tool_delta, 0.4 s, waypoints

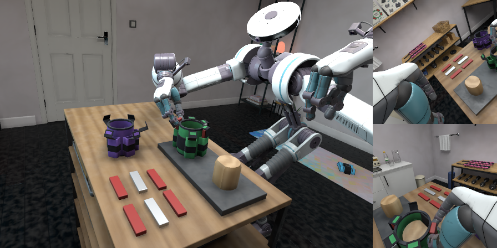R 0 333 824, 50 82 -28, -49 0 -87, 9, tips 21 37 153, 25 77 155, 9 55 80. L 327 160 521, 0 100 0, 94 0 33, 19, tips 22 -31 153, 22 -86 155, 8 -54 93. Camera 463, 4 39 92, 100 -10 0

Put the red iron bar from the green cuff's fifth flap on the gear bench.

R531499455500500500491t503522493i503478492m500501498 L500500500500500500501t500500500i500500500m500500500
